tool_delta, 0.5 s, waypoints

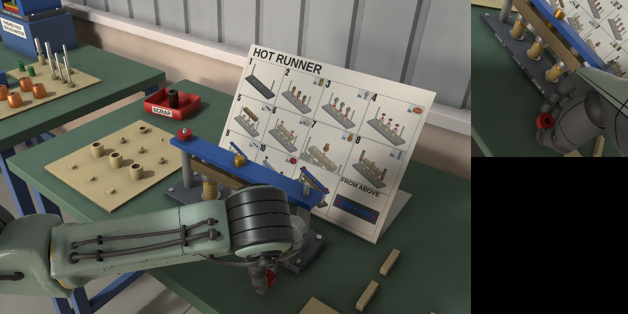R 46 554 474, 0 100 0, 33 0 94, 24, tips 20 34 149, 30 78 150, 8 77 150, -13 51 67. Base. Camera 597, 0 56 83, 100 1 0

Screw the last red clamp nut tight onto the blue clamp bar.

R492521366500500478485t501509498i500495499m500496499r500500500
